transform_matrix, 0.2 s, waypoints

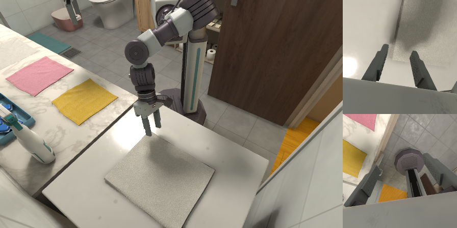R 517 48 1077, 0 0 -100, 0 -100 0, 104. L 226 665 894, -6 38 -92, 69 69 24, 50. Camera 245 1117 1540, -12 -62 -77, -98 18 0
right matrix: 1.000 0.000 -0.002 0.517 0.000 -1.000 -0.003 0.048 -0.002 0.003 -1.000 1.077; gripper: 0.104
left matrix: -0.725 0.687 -0.057 0.226 0.620 0.685 0.382 0.665 0.301 0.242 -0.922 0.894; gripper: 0.050

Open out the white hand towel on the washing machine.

right matrix: 1.000 0.000 -0.001 0.518 0.000 -1.000 -0.002 0.048 -0.001 0.002 -1.000 1.077
left matrix: -0.727 0.685 -0.044 0.230 0.619 0.682 0.390 0.666 0.297 0.256 -0.920 0.867
